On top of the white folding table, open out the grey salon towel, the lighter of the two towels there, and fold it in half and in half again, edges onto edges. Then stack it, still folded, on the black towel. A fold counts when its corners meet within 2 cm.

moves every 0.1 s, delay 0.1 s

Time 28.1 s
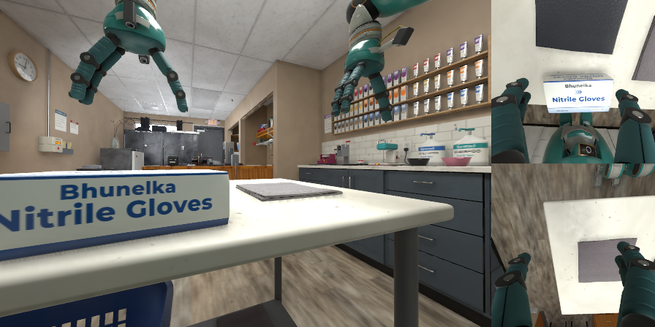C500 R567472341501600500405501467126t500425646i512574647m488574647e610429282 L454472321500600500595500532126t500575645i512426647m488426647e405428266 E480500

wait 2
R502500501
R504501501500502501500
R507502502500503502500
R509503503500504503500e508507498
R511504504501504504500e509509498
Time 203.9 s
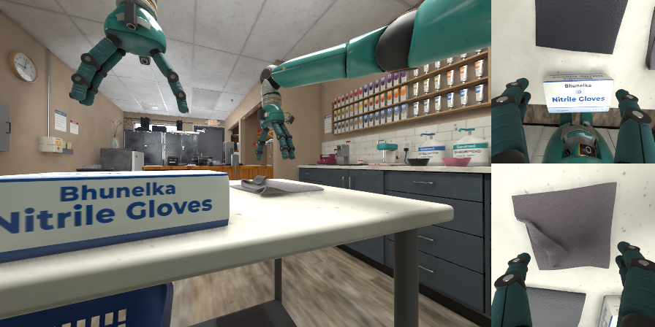C500 R521494374500600500545500411126t500425645i512574647m488574647e574446323 L454472321500600500595500532126t500575645i512426647m488426647e404447276 E480500

hold
R499500502502497502500
R498501504504494504500
R497501506507491506500
R496502507508489507500
R496502507508489508500
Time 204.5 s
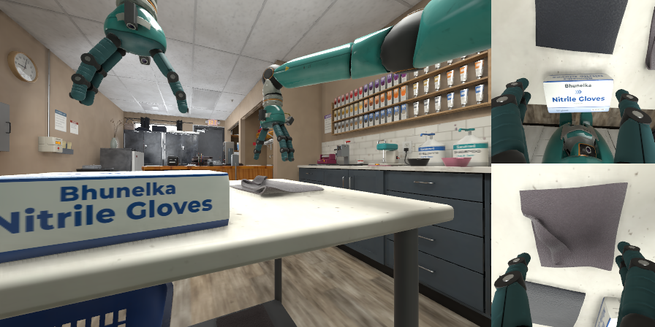C500 R520494376494600506552508415126t500425645i512574647m488574647e577447322 L454472321500600500595500532126t500575645i512426647m488426647e404447276 E480500

R496502507509489509500
R496502508509489509500
R496502508508489508500
R496502507508488508500
R496502507509488508500
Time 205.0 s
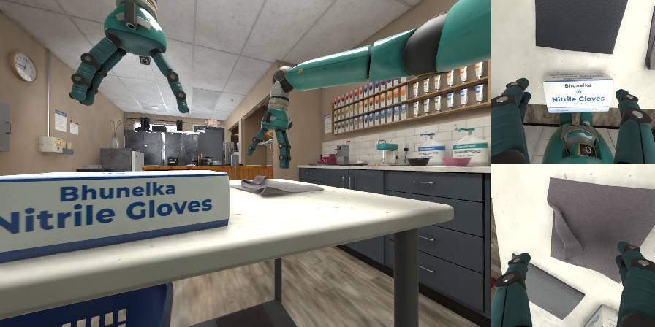C500 R517495380477596518565529430126t500425645i512574647m488574647e585450320 L454472321500600500595500532126t500575645i512426647m488426647e404447276 E480500

R496502508509489508500
R496503508508489508500
R495506508508489508500
R494508508508489508500
R494511507505493505500
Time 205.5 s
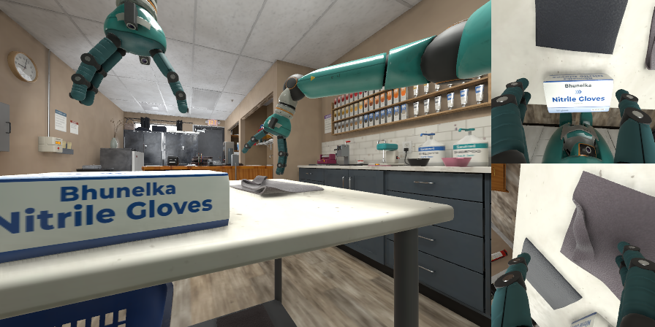C500 R514497384458587526573549452126t500425645i512574647m488574647e592455318 L454472321500600500595500532126t500575645i512426647m488426647e404447276 E480500

R494514506
R493513505e495503503
R493511504e494500503
R488506506
R482503509
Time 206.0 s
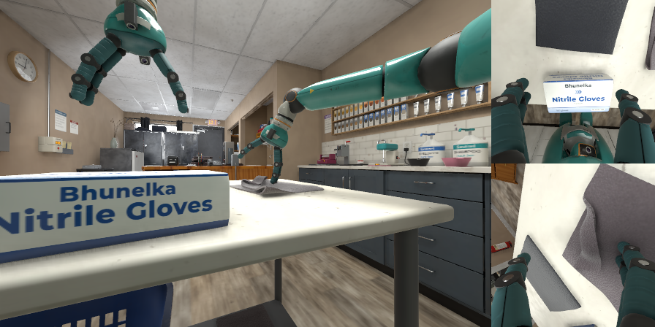C500 R511503387453584527573554459126t500425645i512574647m488574647e591458319 L454472321500600500595500532126t500575645i512426647m488426647e404447276 E480500

R478502509
R477501508
R477500506
R477500505
R476501504m500499500
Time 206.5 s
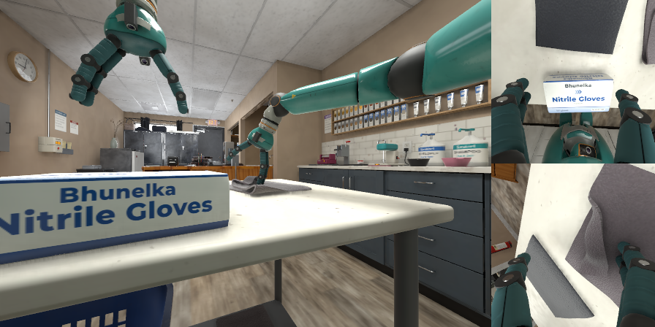C500 R499504392453584527573554459126t500425645i512574647m488574647e580459324 L454472321500600500595500532126t500575645i512426647m488426647e404447276 E480500

R476501503
R476501504500500501500
R476501505
R476500505
R476500505i500499500
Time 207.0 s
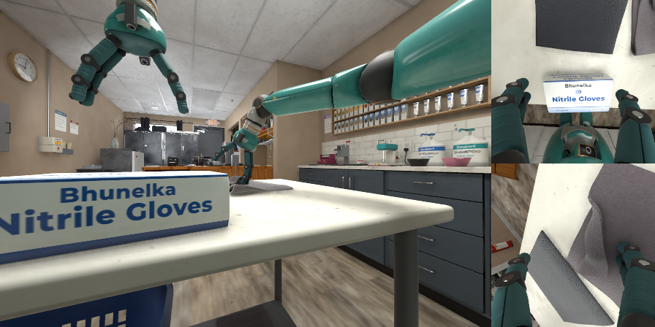C500 R487504394453584526573554459126t500425645i512574646m488574646e567460328 L454472321500600500595500532126t500575645i512426647m488426647e404447276 E480500

R477500506
R477500506
R477499506
R479497506500501500500
R491489505500504500500m500499501
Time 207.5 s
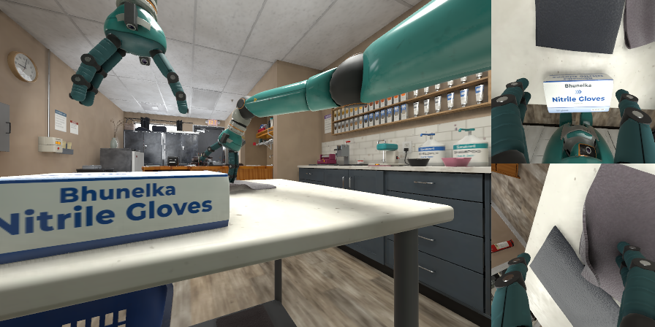C500 R474504398453584526573554459126t500425645i512574646m488574646e553461329 L454472321500600500595500532126t500575645i512426647m488426647e404447276 E480500

R505480502499507499500
R518476498497510496500
R524477493495512494500m500500499
R529485487493512493500m500500499
R534494483491512492500
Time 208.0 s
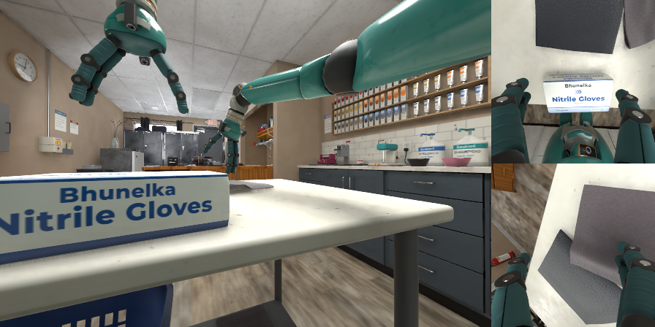C500 R478494397461587529569549446126t500425645i512574646m488573647e551454327 L454472321500600500595500532126t500575645i512426647m488426647e404447276 E480500

R537499482490511491500m500501500
R538500481489511491500
R538500480489511491500e518489495
R538501479489511491500e517489495
R537501480489511491500
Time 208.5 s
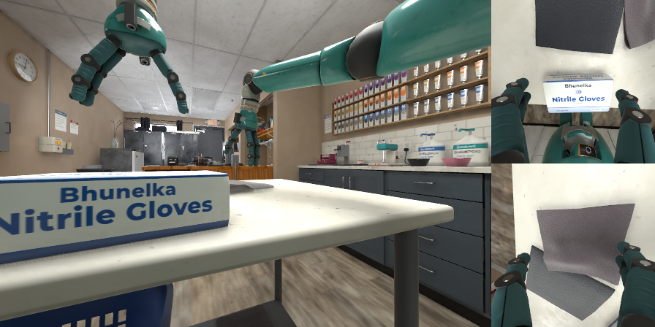C500 R498493387481596518561526425126t500425645i512574646m488574646e562448325 L454473321500600500595500532126t500575645i512426647m488426647e404447276 E480500

R536501481489511491500
R531501484491509492500
R524501487493507494500
R514501493
hold
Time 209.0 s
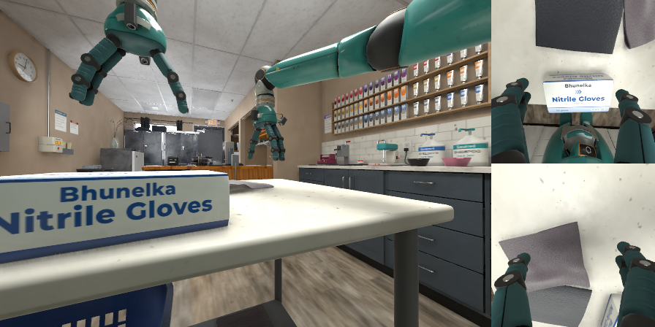C500 R516494377497600503548505412126t500425645i512574646m488574647e570445323 L454472321500600500595500532126t500575645i512426647m488426647e404447276 E480500

R500500500499500499500
hold
hold
R505501497499501499500
R509501495498502498500
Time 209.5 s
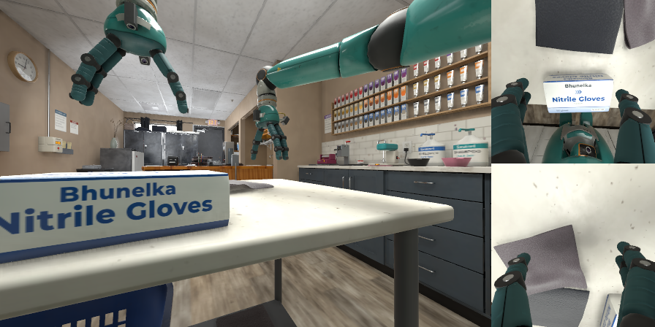C500 R517494376498600502547502412126t500425645i512574646m488574647e570445323 L454472321500600500595500532126t500575645i512426647m488426647e405447276 E480500

R507500497
R502500499499501499500
R500500500
hold
R500500500500501500500t500504500i500495500m500496500
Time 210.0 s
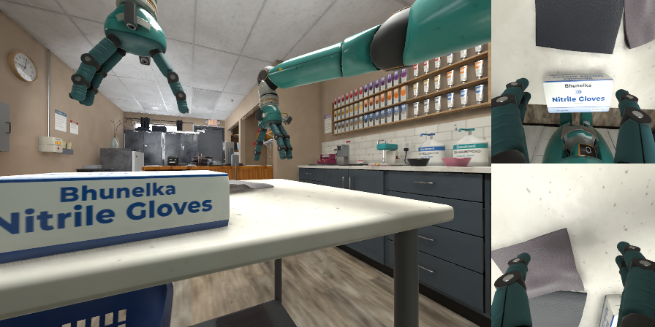C500 R520494375500600499545499411126t500425645i512574646m488574647e571445323 L454472321500600500595500532126t500575645i512426647m488426647e404447276 E480500

R497501501500504501500t500512500i500488500m500488500
R493501503501508501500t500512500i500488500m500488500
R490502505501513501500t500510500i500490500m500489500
R488503505500516501500t500506500i500496500m500496500
R487503505500517502500t500499500i500498500m500497500
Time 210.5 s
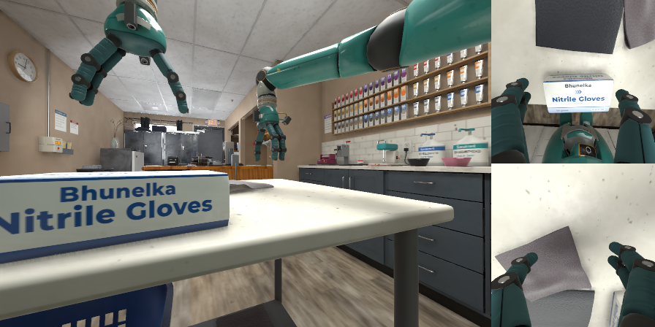C500 R517495376499600500534501406106t500437646i512560647m488561647e569446323 L454472321500600500595500532126t500575645i512426647m488426647e404447276 E480500

R487503505501517502500t500499500i500499500
R487502506501517501500t500501500
R487502506501516501500i500497500m500498500
R487503505501516502500t500512501i500490501m500490501
R488503505500517502500t500504500i500497500m500497500
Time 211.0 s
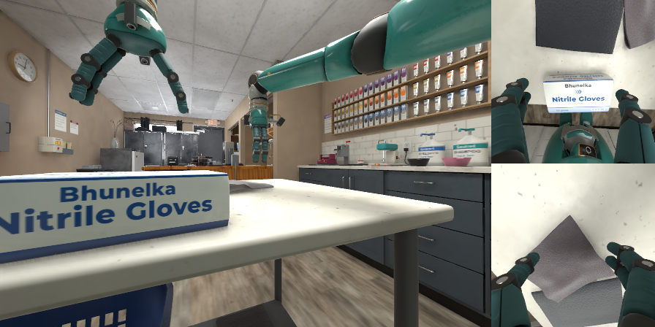C500 R510496379497600502503502400101t500440646i512558647m488558647e562446325 L454472321500600500595500532126t500575645i512426647m488426647e404447276 E480500

R488502506500517501500t500499500i500503500m500502500
R487502506501517501500t500495499m500505499
R486502505501517502500
R487503505501517502500
R488503506501516501500
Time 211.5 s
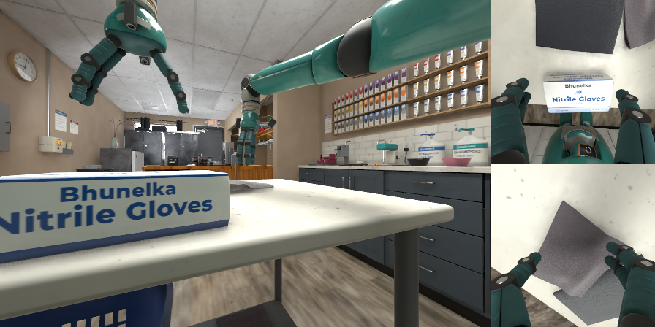C500 R503497382495600504470502404099t500441646i512558647m488557647e556448325 L454472321500600500595500532126t500575645i512426647m488426647e405447276 E480500

R487503505501516501500
R487503505501517502500
R487505506500517502500
R486510506500516501500
R486516505499516500500
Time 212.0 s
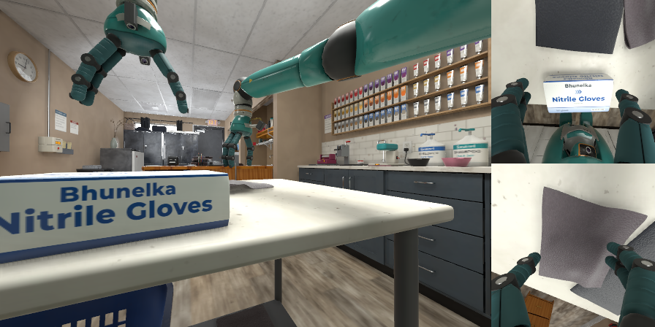C500 R496499386493600507442502419100t500441646i512558647m488558646e548449326 L454472321500600500595500532126t500575645i512426647m488426647e404447276 E480500

R487519505498514499500
R489520505498511499500
R492516504498507499500
R495512502498505499500
R497506501
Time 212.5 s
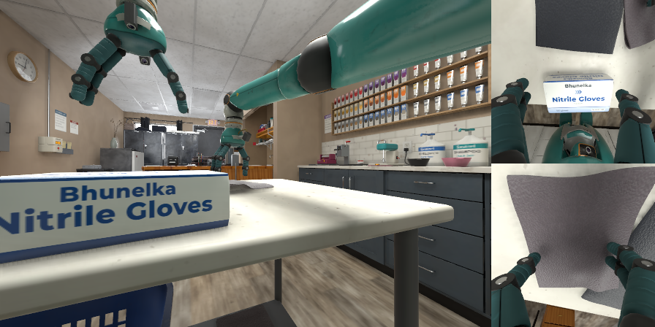C500 R490508388496600505425500434100t500441646i512558647m488558646e536456325 L454472321500600500595500532126t500575645i512426647m488426647e405447276 E480500

R499502500
hold
hold
hold
R500502500
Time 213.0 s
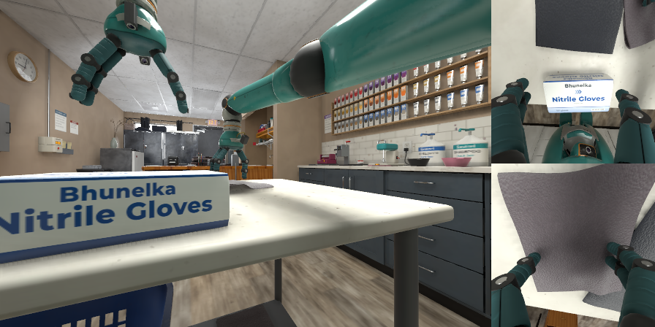C500 R489510389497600504423500436100t500441646i512558647m488558646e533458325 L454472321500600500595500532126t500575645i512426647m488426647e404447276 E480500

R500504500
R500506500
R500506501
R500505501
R500505500
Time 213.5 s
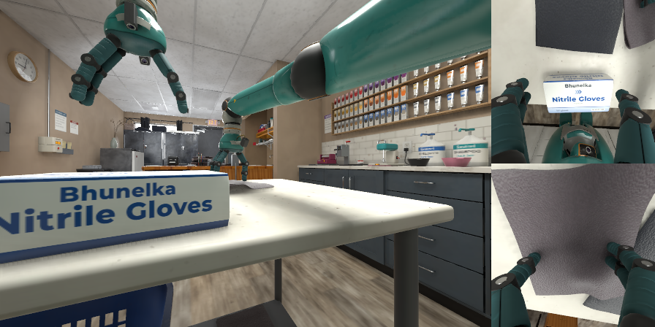C500 R489512389497600504423500436100t500441646i512558647m488558646e534458326 L454472321500600500595500532126t500575645i512426647m488426647e404447276 E480500

R500505500
R500505500
R500506500
R500500500i500499500
hold
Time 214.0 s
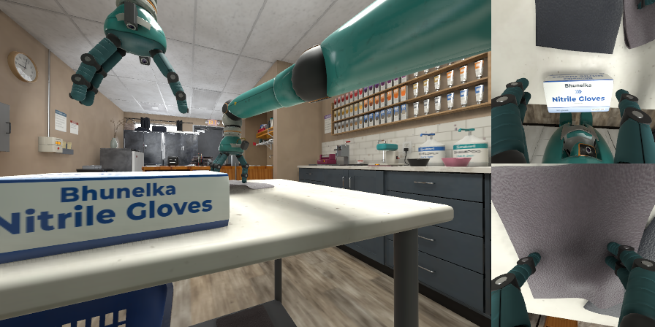C500 R489514389496600504423500436100t500441646i512559647m488558646e534459326 L454472321500600500595500532126t500575645i512426647m488426647e404447276 E480500

hold
hold
hold
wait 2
R507501497500499499500
R516501493500497499500
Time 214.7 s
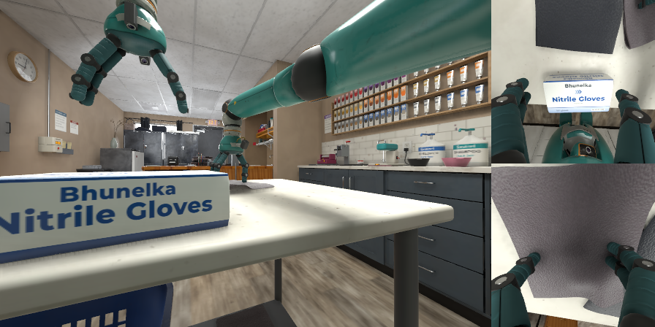C500 R489514389497600504423500436100t500441646i512558647m488558646e534459326 L454472321500600500595500532126t500575645i512426647m488426647e404447276 E480500

R527501489499495499500i500499500m500501501
R534502485498493498500
R537502483498493498500
R537502483498492498500m500499500
R536502484498489498500i500498500
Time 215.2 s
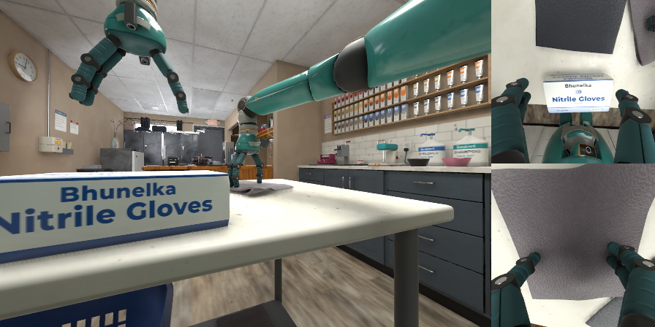C500 R505514381499600502431500428101t500441646i512559646m488560647e556454327 L454472321500600500595500532126t500575645i512426647m488426647e404447276 E480500

R535502485499485498500m500498500
R534502485500483499500
R534502485500482499500
R534502486500482499500
R533503486499482499500
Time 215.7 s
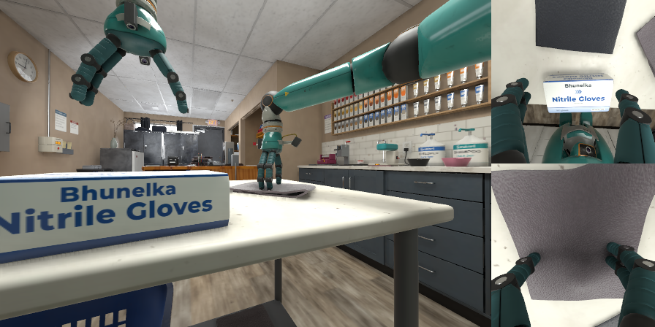C500 R524514372500600501454501411100t500441646i512558646m488558647e577452323 L454472321500600500595500532126t500575645i512426647m488426647e404447276 E480500

R533503486499482499500
R533502485500482500500m500499500
R534502485500482500500
R534502486500482499500t500501500m500499500
R533502486500482499500i500500501m500499500
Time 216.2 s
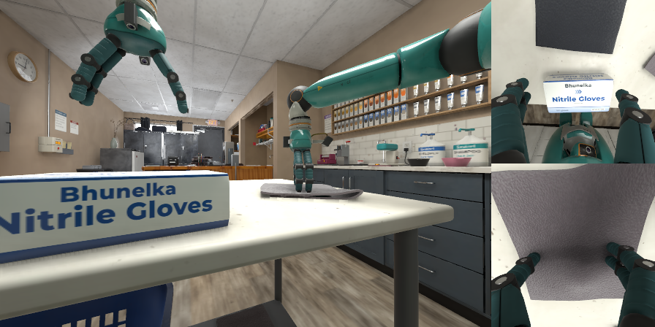C500 R541514363499600500486500401100t500440646i512557646m488558647e595452315 L454472321500600500595500532126t500575645i512426647m488426647e404447276 E480500

R533502486500482499500
R534502486500482499500
R534502485500482499500
R530503487500484500500
R524503490500487500500
